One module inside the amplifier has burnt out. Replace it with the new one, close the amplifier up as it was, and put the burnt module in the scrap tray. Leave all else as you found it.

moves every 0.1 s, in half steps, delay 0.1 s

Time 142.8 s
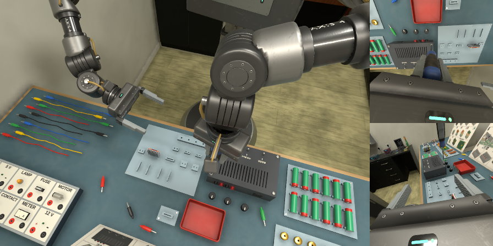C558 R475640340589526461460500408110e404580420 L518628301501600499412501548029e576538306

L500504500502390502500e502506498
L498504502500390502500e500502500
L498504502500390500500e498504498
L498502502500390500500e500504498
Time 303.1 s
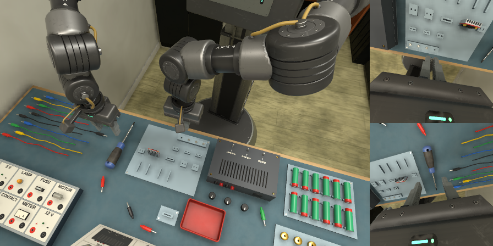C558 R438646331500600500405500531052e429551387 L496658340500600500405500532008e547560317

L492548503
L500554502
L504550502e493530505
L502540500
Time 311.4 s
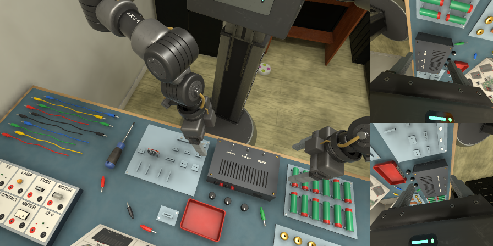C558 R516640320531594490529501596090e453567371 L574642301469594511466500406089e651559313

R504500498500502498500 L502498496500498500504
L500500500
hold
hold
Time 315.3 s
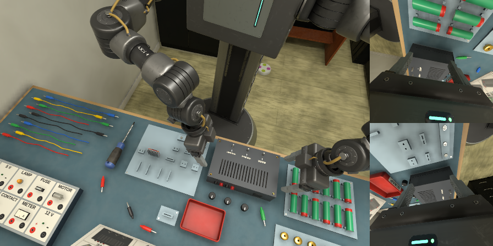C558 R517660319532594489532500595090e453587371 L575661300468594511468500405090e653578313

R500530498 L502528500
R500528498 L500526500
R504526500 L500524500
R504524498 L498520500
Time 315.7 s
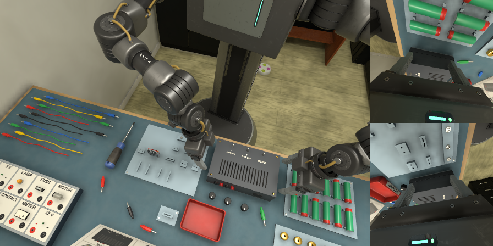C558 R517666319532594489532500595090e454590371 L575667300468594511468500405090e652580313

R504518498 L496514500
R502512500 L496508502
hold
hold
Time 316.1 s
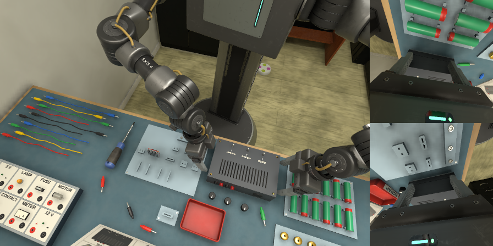C558 R518670319532594489532500595090e455593370 L575669300468594511468500405090e651582312

hold
L500500500
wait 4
R502500500 L498500502
R502500498 L496500502
R504498497 L494502501
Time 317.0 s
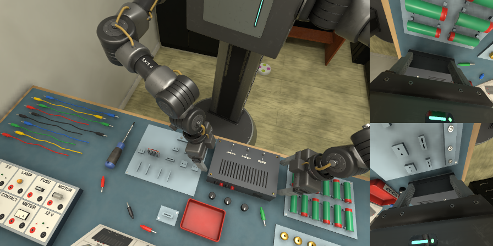C558 R518670319532594489532500595090e455593370 L574670300468594511468500405090e651582312

R506498497 L492502501
R508498499 L492500503
R508500501 L494498503
L492498503
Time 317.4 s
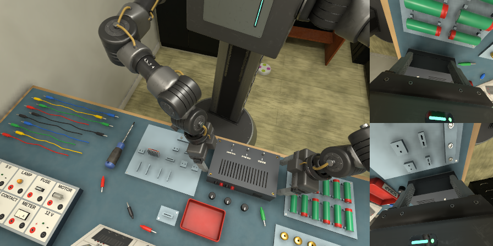C558 R519669318532594489532500595090e456593370 L573670300468594511468500405090e650582312

R508500499
hold
hold
hold
hold
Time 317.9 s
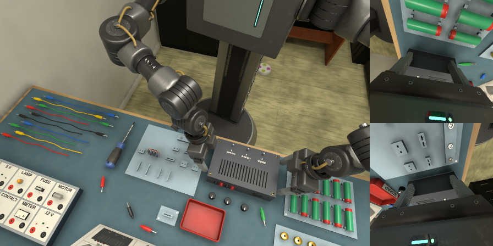C558 R519670318531594490532500595090e457592370 L573670300469594511468500405090e649582311

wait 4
R508496499 L492498503
hold
R510494499 L492494503
R510492499 L492492501
R510492499 L492492501
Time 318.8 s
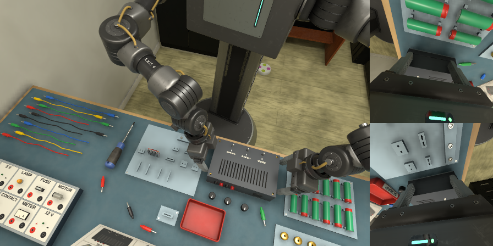C558 R519669318531594490532500595090e457592370 L573670301469594511468501405090e649582311

R510492499 L492494501
hold
L492496503
L494496503
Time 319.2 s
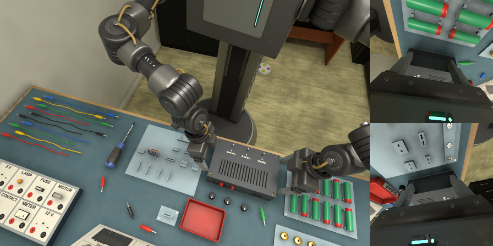C558 R519668318531594490532500595090e457591370 L573669301469594511468500405090e650582311

hold
hold
L492498501
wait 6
R508500497 L492502501
R508504497498500496500 L492506501500500504500
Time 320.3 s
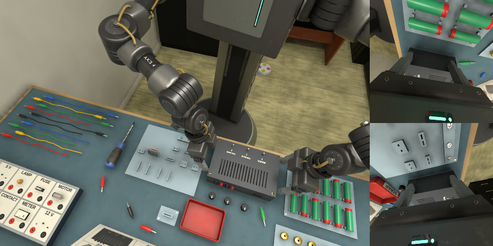C558 R519668318531594490532500595090e457591370 L573669301469594511468500405090e650581311

R508506499 L494506501
R510506499 L494506501
R510504499498500496500 L492502501502500504500
R512502497 L490500501501500506500
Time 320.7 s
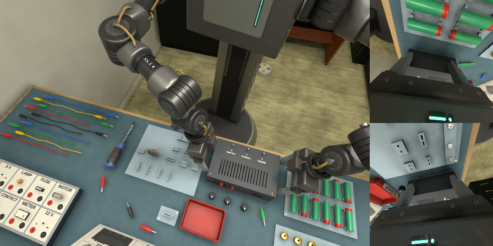C558 R519669318532594489532500595090e457592370 L573670301468594511468500405090e650582312

R515498496497500494500 L486498500
R519496494 L484496502501500506500
R521494494497500492500 L479494504
R525494495 L475492505501502508500
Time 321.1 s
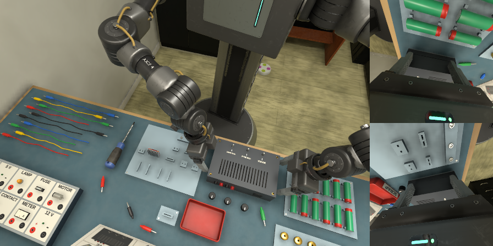C558 R519669318532594489532500595090e456593370 L573670300467594511468500405090e650583312

R529494493497498492500 L473492505501502510500
R535494494495498489500 L471492507
R537492492 L469492508501502510500
R539492493 L465492508
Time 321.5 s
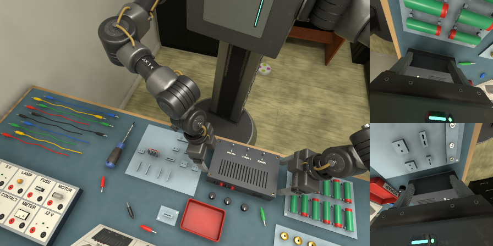C558 R519669318533594489531500595090e456593370 L573670300467594511469500405090e651583312

R539492491495498487500 L463492508501502512500
R541492493 L463492508
hold
hold
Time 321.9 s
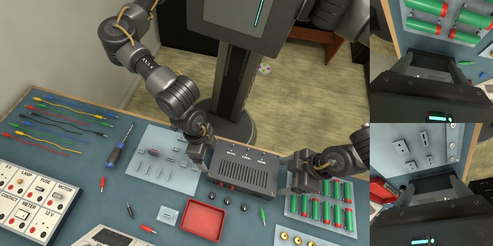C558 R519669318533594489531500595090e456593370 L573669300467594511469500405090e651582312

R543494493
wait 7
R543492493 L463492508
hold
R543488493 L463490508
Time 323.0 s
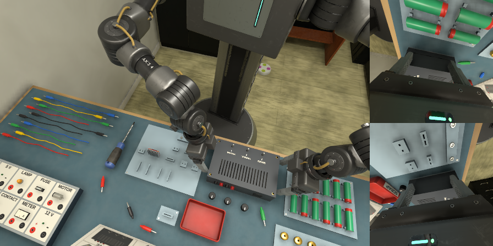C558 R519669317533594489531500595090e456593370 L573669300467594511469500405090e650582312

R543488493 L463488508
R543486493 L463486510
R543486493 L463486510
R543486493 L463486510
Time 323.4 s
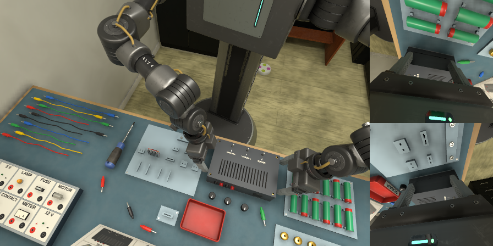C558 R519668317533594489531500595090e456592370 L573668300467594510469500405090e650582312

R543486495 L463486510
R545488495 L463488510
R545490493 L465490510
R543490493 L465490508
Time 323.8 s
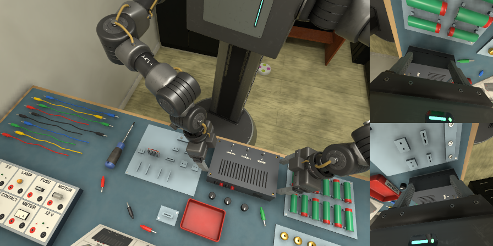C558 R519666318533594489531500595090e456591370 L573667300467594510469500405090e651581312

L465490508
R543492493
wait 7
R539494495 L467494508
R535494496495500489500 L471494507503502512500
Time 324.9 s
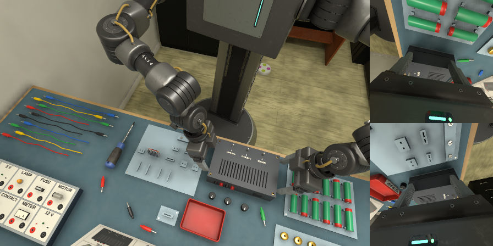C558 R519666318533594489531500595090e456591370 L573666300467594510469500405090e651581312

R528494499497500492500 L477496507503502508500e498496496
R522496501 L485498506501502506500
R514500504499498494500 L492500503502500504500
R505502505498500496500 L498502502502500504500
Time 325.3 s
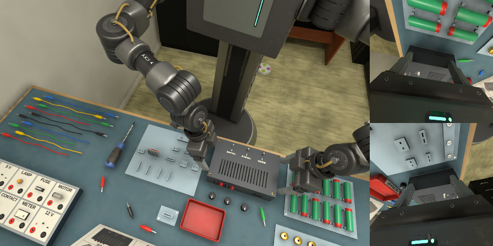C558 R519665318532594489532501595090e456591370 L573666300467594511468500405090e651580312

R499502506500500498500 L504502500500500502500
R493504505500500500500 L510502499500500500500
R490504503 L510502499
R492500501 L506500499
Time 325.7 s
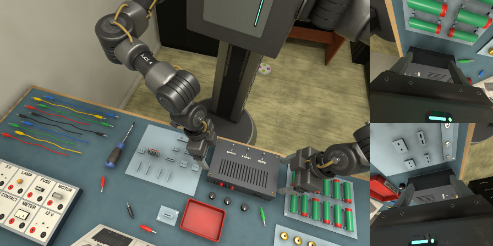C558 R519666319533594489532500595090e455591370 L574667300467594511468500405090e651581312

R496492502502500500500 L502490500
R500482502 L500480500
R500468502 L500468500
R500460502 L500460502
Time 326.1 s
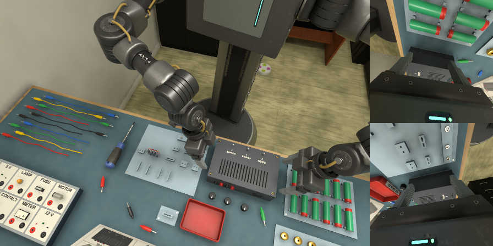C558 R518665319532594489532500595090e454590370 L575665300467594511468500405090e652580313

R500458500498498500500 L500458502498502500500
R502466498496492500497 L500466502496508500497
R502476498492482501507 L498478502494518503507
R504490498488474503504e496480500 L496490502489526505505
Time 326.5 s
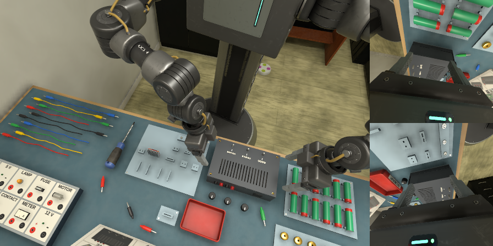C558 R518658319533594489531500595090e454586370 L575658300467594511468499405090e653577314

R504498498486468502500 L494498501487532507500e500496502
R504500498486468502500 L494500501487532507497
R504498498486468502500 L494498503487532507500
R504500498486468502495 L494498503487532507500
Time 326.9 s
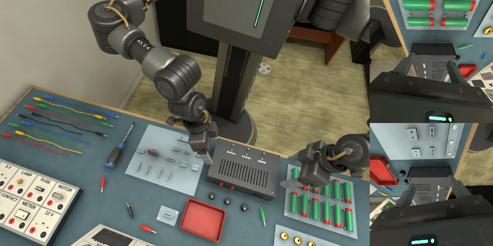C558 R519656319533593487510510599084e453583371 L574656300466593510449490415081e654576314

R506498497486466500500 L494498501487534507500
R506498499486466500497 L496498502487532507495
R504496498486468502500 L496500502487532507500
R504496500486468502497 L494498501487532508497
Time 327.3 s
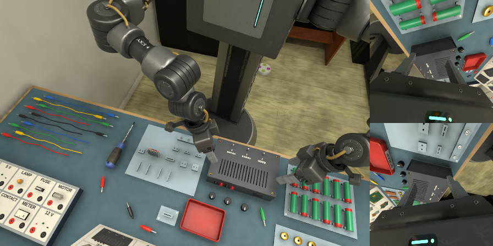C558 R520656318535592486488519597076e453582371 L573656301464593510432481429076e654577315

R504498500486468502500 L494498501487532508500
R506500501484468502500 L494496501487532507497
R506498499484468502500 L494498501487532507500
R504498498486468500495 L494498501487534507500
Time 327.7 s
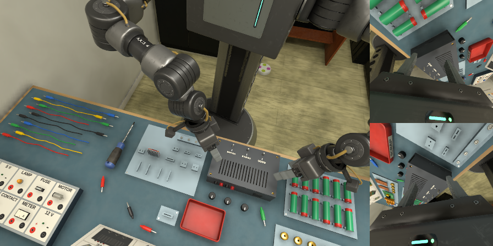C558 R521655318537592485466529590073e452580371 L572656301461591510420471448070e655577315

R502498498486468500500 L496500502487532507500
R504498497486468502497 L494500501485532506495e498494500
R506496499486468502500 L494498503487532507500
R506498499486468502497 L494496503487532507497
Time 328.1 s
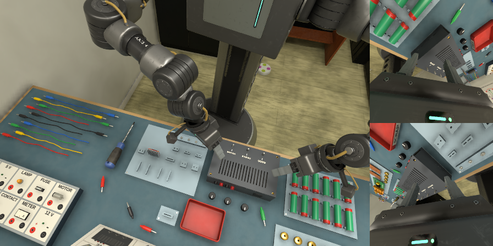C558 R522655318539591484447537577065e451579371 L571656301459591511412464470065e655577315

R506500499486468502500 L496498503487532507500
R506500499486468502500 L494498503487532507497
R506498499486466500500 L494498503487534508500
R504498500486466500495 L494498503487534508500
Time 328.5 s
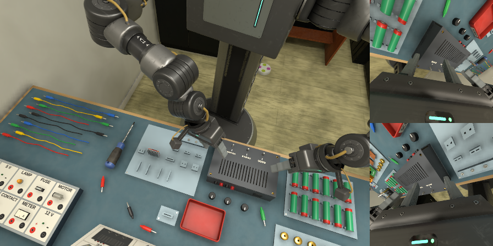C558 R523655317541590484431542559062e452578371 L570655302458590512409458494059e655577315

R504498498486468502500 L496498503487532507500
R506500499486470502500 L494498503487530507496
R508506501488474503500 L494506503489526505500
R506516501490480501500 L494516503491520505500
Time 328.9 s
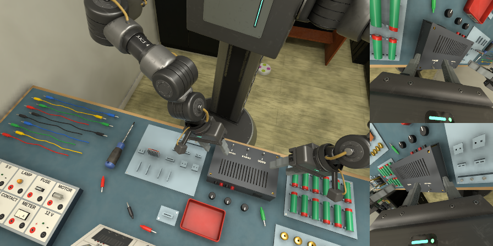C558 R524655317543589485421545541057e452577371 L569655302456589514412454515055e655577315

R506528499494488499500 L496528502496512502500
R504538498498496500503e507518495 L496538502
R504538498 L496538502
R504532498500500500500 L496532502
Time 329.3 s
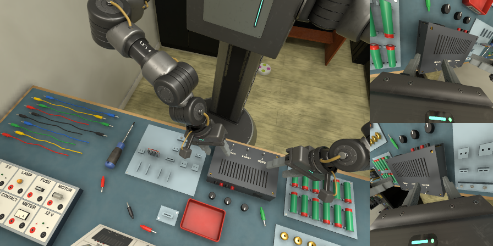C558 R525660317545588485416547528057e453579371 L568660303456588515416453528055e653579314

R504524498500500500495 L498522504
R504516498 L498514502
R502508498
hold
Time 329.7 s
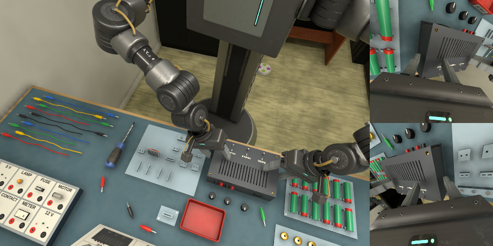C558 R526665317545588485416547528056e455582370 L567665303456588515416453528055e652581313

L500500500
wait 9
R500500498 L498500500
R502502498 L496502500
R504502498 L492502499
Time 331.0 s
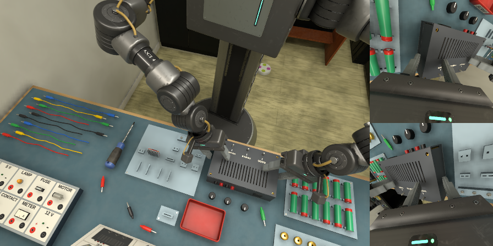C558 R526665316544588485416547528055e455583370 L567666303456588515416453528055e652581313

R504502498 L492504499
R502502498 L494502499
L496502502
R504500500 L496498502500500502500
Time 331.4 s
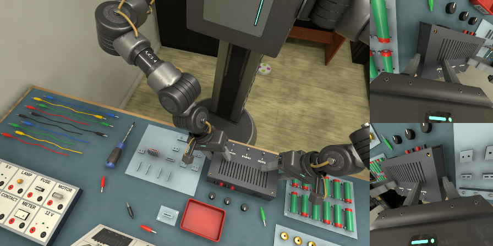C558 R527666316544588485416547528055e456583370 L566666303456588515416453528055e651581312

R506498501498500498500 L496496503
R510498499498498496500 L492494503500500504500
R516496498497498494500 L485494504499502506500
R521494496497498494500 L481492504501502508500
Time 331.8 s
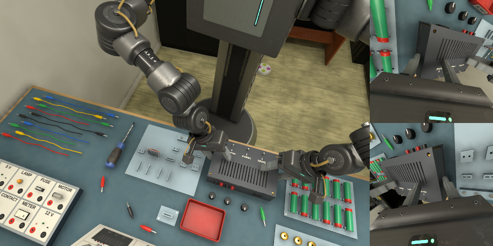C558 R527666316545588485416547528055e456583370 L565666303455588515416453528056e651582312

R527494497497498492500 L477492505501502508500
R531494498497498490500 L475490507501502508500
R532492498495498489500 L473492509501502510500
R534492498495496487507 L471492509501502512507
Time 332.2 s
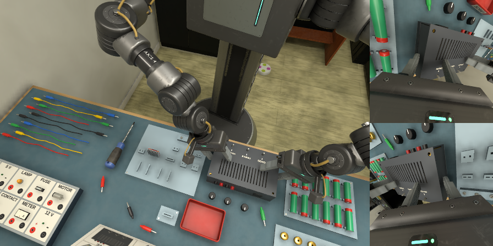C558 R527666316545588485417548528058e456584370 L565665303455588515416453528058e651582312

R536492498 L471492509
hold
L471492509
hold
hold
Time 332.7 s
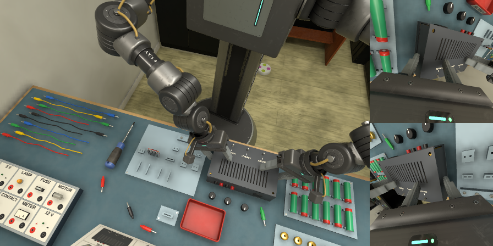C558 R528666316545588485416547527059e456583370 L565665303455588514416453528059e651581312

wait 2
R534490498 L469492508
L469490508
R534488498 L469488508
R534486498 L469486506
R535486496 L471486507
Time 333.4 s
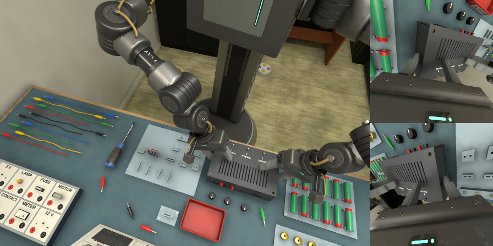C558 R528665316545588485416547527059e456583370 L565665303455588514416453528059e651581312

R535486496 L471486509
R534486498 L471486509
R536486498 L471488509
L471490509
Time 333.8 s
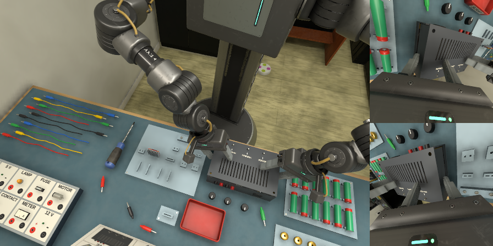C558 R528664316545588485416547527059e456582370 L565663303455588514416453528059e651581312

hold
L471492509
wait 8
R535484496 L471486511
R535474494 L473476511
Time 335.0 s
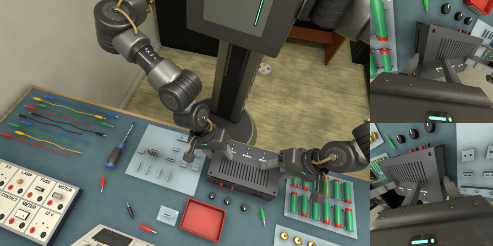C558 R528663316545588485416547527059e456582370 L565663303455588514416453528059e651580312

R535464494 L475466511
R537458496 L475458511
R537452496 L473454511
R537448494 L473452511
